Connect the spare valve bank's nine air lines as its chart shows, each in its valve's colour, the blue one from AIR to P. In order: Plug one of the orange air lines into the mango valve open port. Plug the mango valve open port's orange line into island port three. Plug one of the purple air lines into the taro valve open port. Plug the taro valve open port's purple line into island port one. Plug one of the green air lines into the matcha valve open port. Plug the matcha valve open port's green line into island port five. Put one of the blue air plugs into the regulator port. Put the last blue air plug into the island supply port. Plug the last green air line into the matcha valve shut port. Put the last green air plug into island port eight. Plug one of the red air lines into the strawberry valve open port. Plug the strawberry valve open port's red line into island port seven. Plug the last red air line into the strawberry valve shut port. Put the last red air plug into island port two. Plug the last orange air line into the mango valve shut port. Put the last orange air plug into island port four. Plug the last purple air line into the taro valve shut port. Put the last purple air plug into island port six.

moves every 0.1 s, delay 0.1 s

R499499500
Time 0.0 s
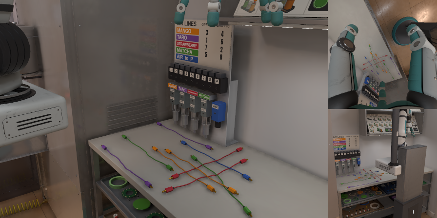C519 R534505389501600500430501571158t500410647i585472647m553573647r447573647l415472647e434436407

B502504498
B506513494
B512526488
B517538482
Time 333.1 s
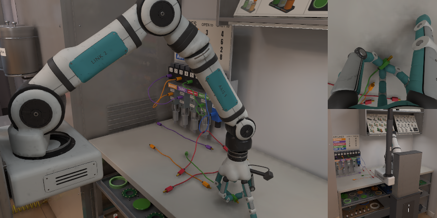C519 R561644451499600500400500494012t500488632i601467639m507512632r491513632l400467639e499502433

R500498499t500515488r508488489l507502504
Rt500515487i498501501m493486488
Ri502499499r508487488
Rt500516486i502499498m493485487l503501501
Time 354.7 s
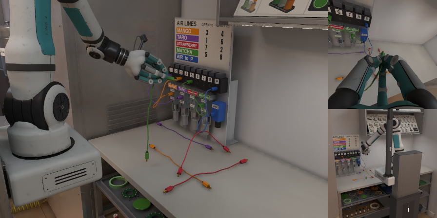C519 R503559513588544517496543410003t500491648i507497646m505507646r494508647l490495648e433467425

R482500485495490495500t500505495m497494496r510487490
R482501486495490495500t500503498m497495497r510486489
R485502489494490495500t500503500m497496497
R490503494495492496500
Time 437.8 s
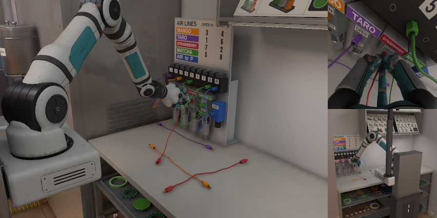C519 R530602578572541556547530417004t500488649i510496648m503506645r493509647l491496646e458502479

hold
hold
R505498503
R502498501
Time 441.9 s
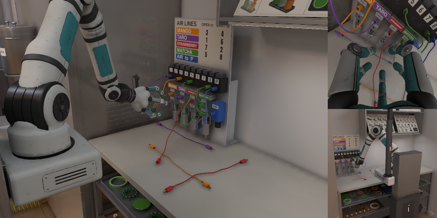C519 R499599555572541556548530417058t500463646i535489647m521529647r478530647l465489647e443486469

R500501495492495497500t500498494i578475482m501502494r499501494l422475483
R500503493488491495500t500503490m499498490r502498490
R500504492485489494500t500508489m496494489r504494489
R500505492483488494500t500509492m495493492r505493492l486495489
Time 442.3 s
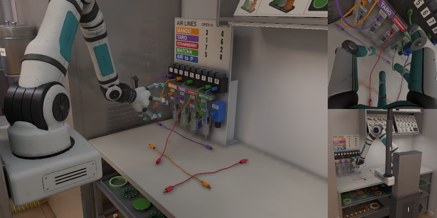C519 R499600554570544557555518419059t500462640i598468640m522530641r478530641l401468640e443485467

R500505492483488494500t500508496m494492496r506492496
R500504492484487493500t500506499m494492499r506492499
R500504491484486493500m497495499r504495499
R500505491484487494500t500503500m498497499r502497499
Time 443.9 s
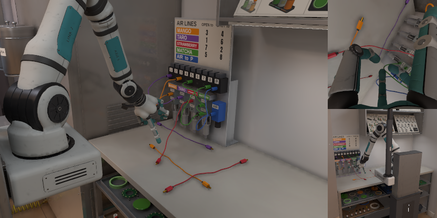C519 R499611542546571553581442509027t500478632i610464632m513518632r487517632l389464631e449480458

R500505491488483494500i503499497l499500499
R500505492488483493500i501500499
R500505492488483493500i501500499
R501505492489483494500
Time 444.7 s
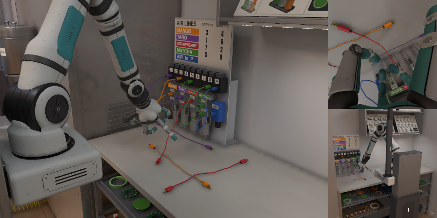C519 R498617536535581547548442566028t500478633i613464629m513518632r487517632l387464629e452480457

R500505492490483496500
R501504493492487498500
R501502495495492500500
R500501497497495500500
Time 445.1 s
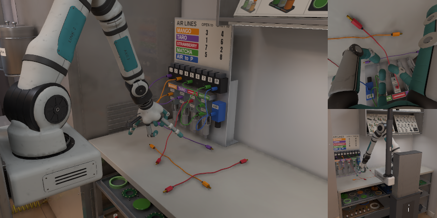C519 R499619533528586543526450583028t500478633i613464629m513518632r487517632l387464629e454481457

hold
hold
hold
R500500497499496500500
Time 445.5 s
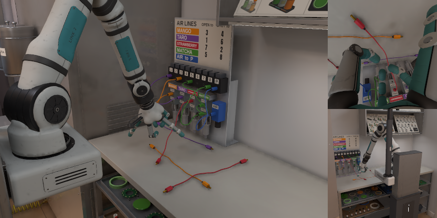C519 R499620533526587542522452585028t500478633i613464629m513518632r487517632l387464629e454481457

R500502495497492499500
R501503494495488499500
R501505493493483500500
R501506492491479501500
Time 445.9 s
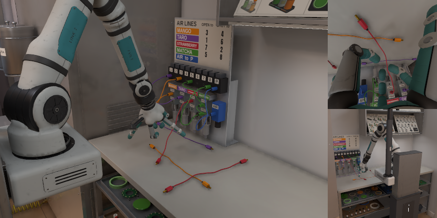C519 R498621531523589540512456589028t500478633i613464629m513518632r487517632l387463629e455481456

R501507491489475501500
R501507489488472499500
R501507489489471497500
R500507490490470497500
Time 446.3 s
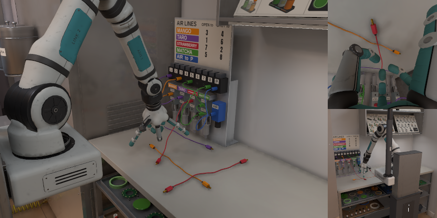C519 R499624528509594531478471593028t500478633i613464629m513518632r487517632l387463629e459483457

R500508490490470497500
R500507491490470497500
R500507490490470498500
R500507491490470498500
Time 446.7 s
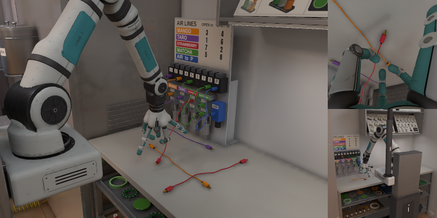C519 R499628524502598519437487576028t500478633i613464629m513518632r487517632l387463629e462486460

R500507491491473498500
R499506492492476499500
R500504494494480499500
R500503495495485500500
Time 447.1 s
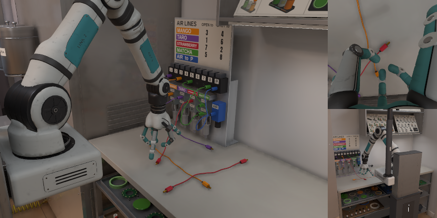C519 R499632520499600505411497545028t500478633i613464629m513518632r487517632l387463629e464489464

R500501496497492500500
hold
hold
R500499499500500500500
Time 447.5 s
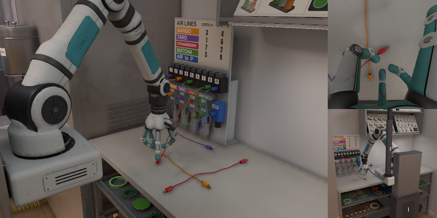C519 R499633519499600500405499531028t500478633i613464629m513518632r487517632l387463629e464490465

R500500499
R500510499
R500524499
R500533499
R500534499
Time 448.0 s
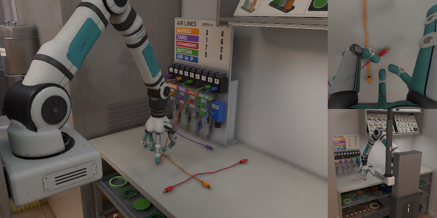C519 R499638519499600500405499531028t500478633i613464629m513518632r487517632l387463629e466494468

R499526499
R499515498
R500505499
hold
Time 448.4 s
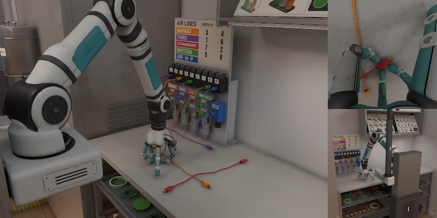C519 R499650519499600500405499531028t500478633i613464629m513518632r487517632l387463629e469501473

R500499499
R500499498500501500500
hold
Rt500501500
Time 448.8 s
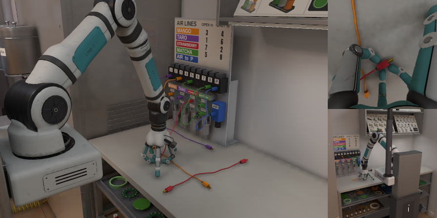C519 R499650519499600500405499532028t500478633i613464629m513518632r487517632l387463629e469501473

Rt500504500m498497500r502497500
Rt500505500m497496500r503496500
Rt500505500m497496500r503496500
Rt500505500m497496500r503496500
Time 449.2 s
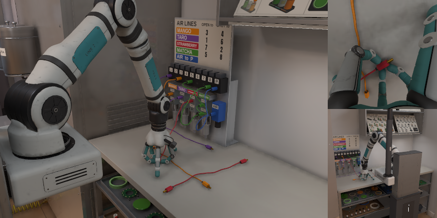C519 R499650519499600500405499532021t500482633i613464629m511515633r489515633l387463629e469501473

Rt500505500m497496500r503496500
Rt500501499m499499499r501499499
Rt500509492i496501503m495493493r505493493l504501503
Rt500516485i494502505m491487487r509487486l506502505
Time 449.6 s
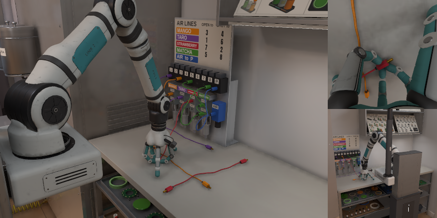C519 R499650519499600500405499532016t500485633i613464629m509513633r491513633l387464629e469501473

Rt500518483i494502505m490485486r510485485l506502505
Rt500517485i494502505m493487489l506502505
R499496499t500517486i494502505m493486489r509485487l506502505
R499493499i494502504l506502505
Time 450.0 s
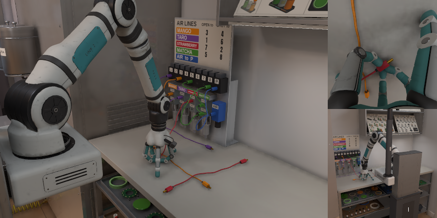C519 R499650519499600500405499532011t500488629i606466635m506512630r493512631l393465634e469501473

R500490504500505500500t500515489i494502504l506502504
R502488511500512500500i493502504m494485488r507484487l506502504
R502487515500516500500i493502504l507502504
R502487515500517500500i493502504r507484486l507502504
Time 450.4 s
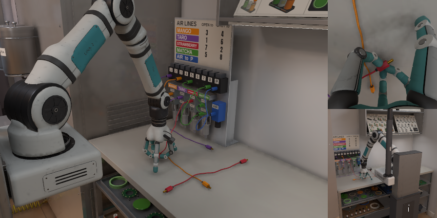C519 R499646522499600500410499543010t500488629i598468640m506512631r493512631l401468640e468500473

R501490511500512500500i495502503l507502504
Ri495502503l506502503
hold
R500499498501500500500
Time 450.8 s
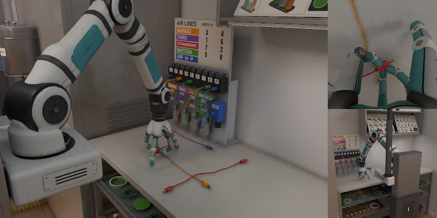C519 R499643526499600500417499555010t500488630i591471644m506512631r493512631l409470644e467499473

hold
Ri498500501m495484488r507483486l502501501
Ri494502501l507502502
Ri481506507l519506507
Ri481506506l519506506
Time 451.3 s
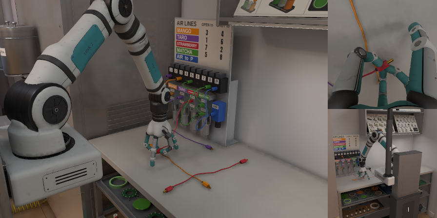C519 R499643526499600500417499555010t500488630i587472646m506512631r493512631l412472645e467499473

Ri481506505l519506505
Ri486505502l519506503
Ri489504501l519506502
Ri491503500l519506500
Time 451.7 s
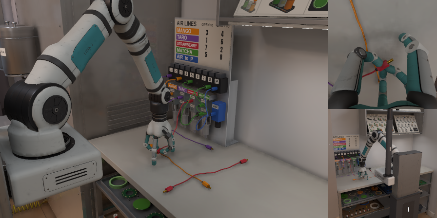C519 R499643526499600500417499555010t500488630i565479652m506512631r493512631l436479652e467499473

Ri493502499l519506499
Ri494502499m494484486l519506498
hold
hold
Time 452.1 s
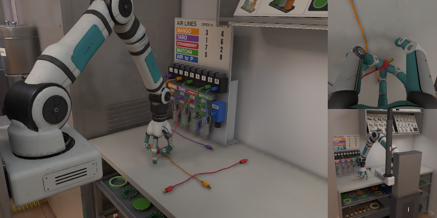C519 R499643526499600500417499555011t500488631i555482651m507512632r494512632l459487652e467499473

hold
Ri502499497r504490493l507503498
Ri495502498r495506499l511504499
Ri493502498r490511507l510503499
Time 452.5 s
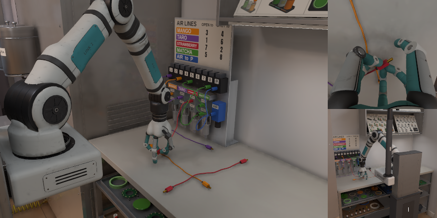C519 R499643526499600500417499555010t500488631i554483651m507512632r494512632l468489651e467499473

Ri491503498r488511508l510503499
Rt500510491i493502498m493483484r486510507l512504497
Rt500509492m493482484r495505505l511504497
Rr501501502
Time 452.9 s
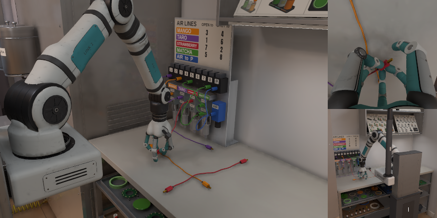C519 R499643526499600500417499555019t500492628i545486648m507513633r482524640l481494649e467499473

hold
hold
Rr505493502l505501498
Rl507502497
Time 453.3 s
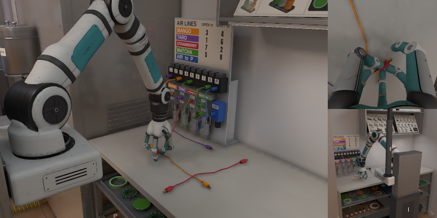C519 R499643526499600500417499555020t500492628i543486647m507513633r482525642l486496648e467499473

Rr505493501l509502496
Rr505493501l510503495
Rr505493501l510503494
Rr504494500l510503494
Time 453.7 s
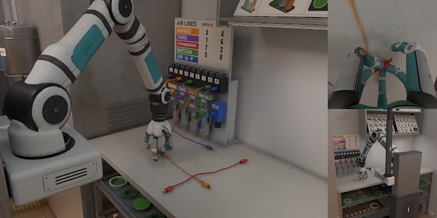C519 R499643526499600500417499555013t500492628i543486647m507513633r488516645l488496647e467499473

hold
hold
Rr502497502l500501500
Rr503495500l499502500
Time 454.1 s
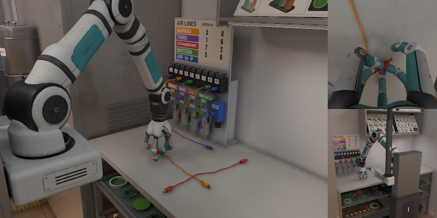C519 R499643526499600500417499555011t500492628i543486647m507513633r490514646l489495647e467499473

Rr504494500l499504500
Rr503495499l500505499
Rt500496507m500497497l501505498
Rt500487512m506508502r500498497l503505497
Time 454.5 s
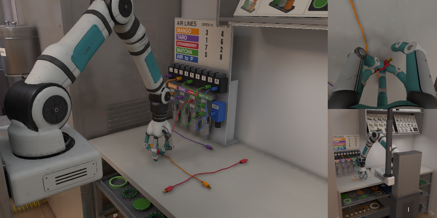C519 R499643526499600500417499555009t500492628i543486647m507513633r492512648l487497648e467499473

Rt500484513m510512508r496502499l505504496
Rt500482512m510512508r494505500l507501496
Rt500489509m503504505r498502500l503498500
Rt500496505m498497503l499497502
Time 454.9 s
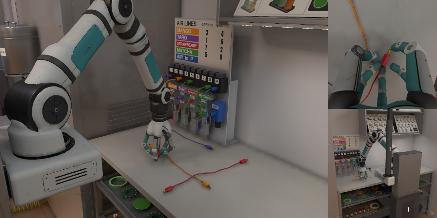C519 R499643526499600500417499555034t500473645i543486647m517524640r489515647l491499644e467499473

Rt500502501l497497502
Rt500503499m499498503r501499500
hold
Rt500501499
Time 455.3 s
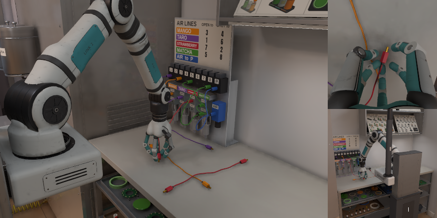C519 R499643526499600500417499555031t500472647i543486647m515521643r490513646l488496646e467499473

hold
Rm499499501
Rm499499502
R500499499499500500500
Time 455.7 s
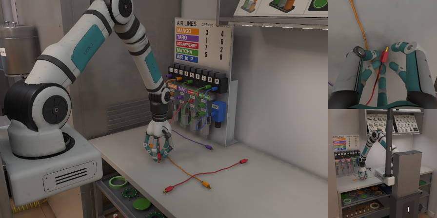C519 R499643526499600500417499555030t500473646i543486647m515521645r490513647l488496647e467499473

R500498499496500501500
R500498499493500502500m500499501
R500497500488500503500
R500497500484500504500
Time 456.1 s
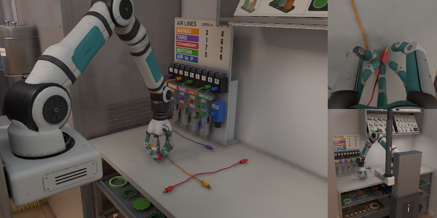C519 R499643526497600492417502555030t500473646i543486647m515520646r490513647l488496647e467501474

R500497500483500505500
R500497500483500505500
R500496500484500504500
R500497499486500504500
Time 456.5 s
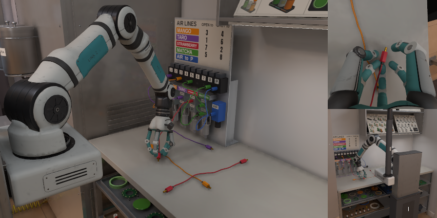C519 R499641526490594467416510554029t500473646i543486647m515520647r490513647l488496647e469511481

R500498499489500503500
R500499499492500502500
hold
hold
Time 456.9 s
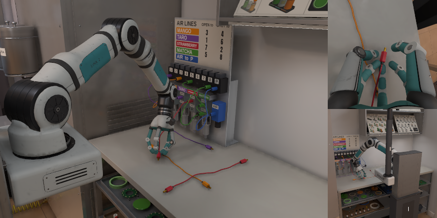C519 R499641526486588454416515552029t500473646i543486647m515520647r490513647l488496647e470520486

R500498499
hold
R500499499
hold
Rt500513500i492503502m495493500
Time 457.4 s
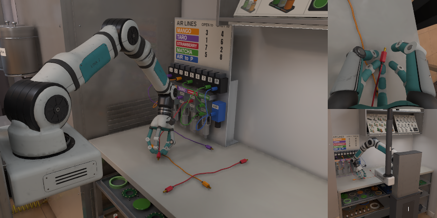C519 R499641526486588454416515552029t500473646i543486647m515520647r490513647l488496647e470520486

hold
Ri492502502m495493500
Rt500503500i492502502m495493500
Ri492502501m495493499
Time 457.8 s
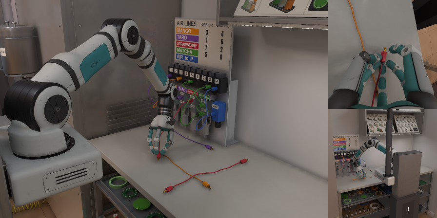C519 R499641526486588454416515552016t500485647i536488649m510514647r490513647l488496647e470520486

Ri492503501
Ri491503500m495494498l501501500
Ri490504499m494493498l503502500
Ri488504498m494494498l504502499
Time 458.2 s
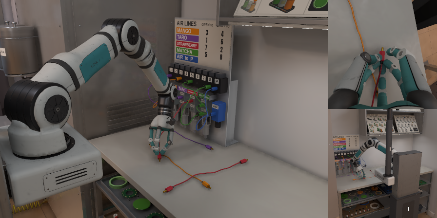C519 R499641526486588454416515552011t500486647i527491651m506508647r490513647l487496647e470520486

Ri488504497m494494498l505503498
Ri487504496m495496497l507504496
Ri487504495m498499497l508504494
Rm503506501
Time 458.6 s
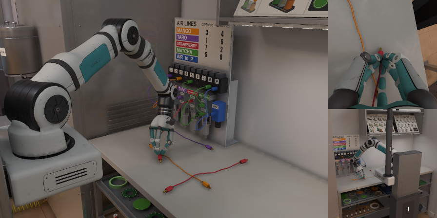C519 R499641526486588454416515552009t500486647i513496648m503505648r490513647l487496648e470520486

Rt500506500m504506501r505493499l515506491
Rm502501499l513506493
Rm498495496r506491498l510504495
Rm496492496r506489496l507502497
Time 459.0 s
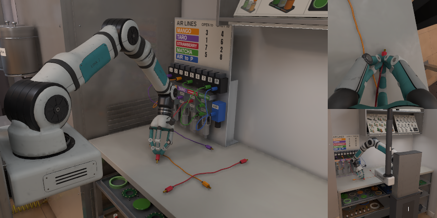C519 R499641526487588454416515552010t500488648i509498647m507512648r492512648l493498645e470520486

Rr506487494l504501498
Rt500504498r507488493l503501499
Rr505492495
Rr507489492l502502498
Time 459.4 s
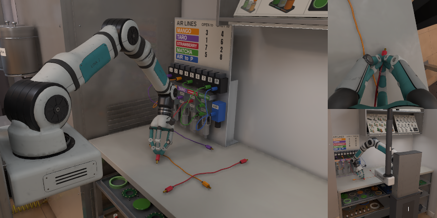C519 R499641526486588454416515552008t500487649i509497647m505509647r493510648l494497646e470520486

Rr508488492
Rr506491494
Rr508488491
Rr510485490l503502499
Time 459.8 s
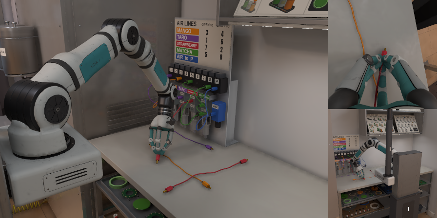C519 R499641526486588454416515552007t500487649i509497647m505509647r493510648l493497645e470520486

hold
R499496500500498499500r510485490
R497490502500495498500
R495483504501491496500m496494496
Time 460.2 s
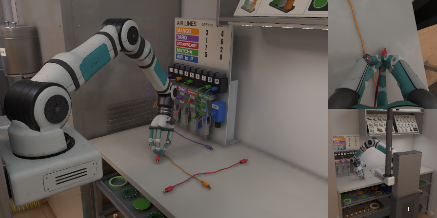C519 R499640526487588453415515551006t500487649i509497647m505508647r494509648l494496645e470520486

R494477505501486494500m494490493
R495474506501484493500m496494496
R497475505500483493500m497495497
R499477504500483493500m497496497
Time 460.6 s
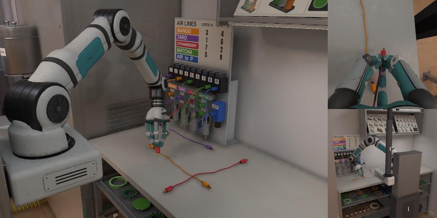C519 R498630529506588454408523532006t500487649i509497647m505507647r494508648l494496646e461510484

R500478503500483493500
R501479503500484493500
R502480503499484493500
R502480502499483492500
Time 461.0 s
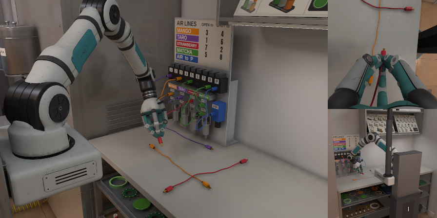C519 R499621531526587458406533508006t500487649i509497647m505507646r494508648l494496646e454502482

R503481502499483492500
R503480501498483493500
R503480501498483493500
R504480502498484493500
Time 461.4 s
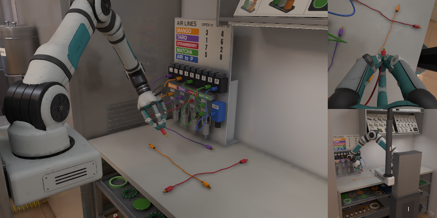C519 R500614532544582464410542486006t500487649i509497647m505507646r494508648l494496646e450497479

R504481502498484493500
R504480501498483493500
R503479501497483493500
R503479501497484493500
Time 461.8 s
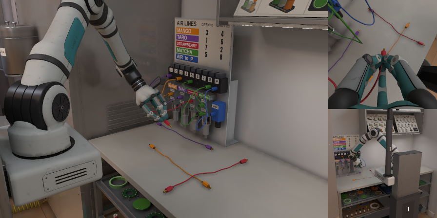C519 R503604534562575476423550460006t500487649i509497647m505507646r494508648l494496646e445490473

R504480501497484494500
R505479501497483494500
R505478501497483493500
R504478502497484493500
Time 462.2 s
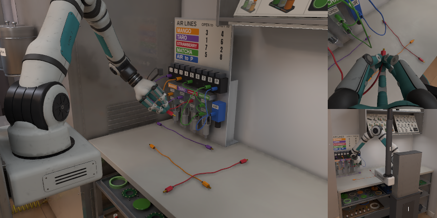C519 R505596535572569488439554442006t500487649i509497647m505507646r494508648l494496646e443486468

R504478502497484493500
R505478501497484492500
R506478501497484492500
R506478502496484492500
